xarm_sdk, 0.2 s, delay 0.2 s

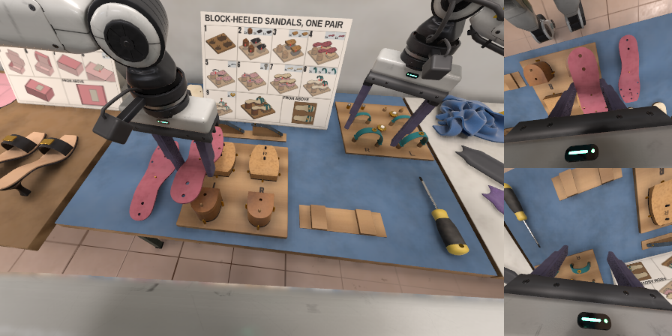R 501 -270 128, 0 0 -100, 50 87 0, 98. L 376 135 126, 4 1 -100, 15 99 1, 58. Head 3 55. Camera 142 4 463, 57 3 -82, 5 -100 0
right.set_servo_cartesian([500.7, -269.7, 127.8, -179.9, 0.1, 150.2])
right.set_gripper_position(650)
left.set_servo_cartesian([375.7, 135.4, 126.3, 179.2, 2.3, 171.5])
left.set_gripper_position(384)
head.move(2.8, 54.9)

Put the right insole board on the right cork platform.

right.set_servo_cartesian([500.6, -269.9, 128.1, -179.9, 0.0, 150.2])
left.set_servo_cartesian([372.5, 47.8, 125.3, 179.8, 0.3, 171.6])
left.set_gripper_position(353)
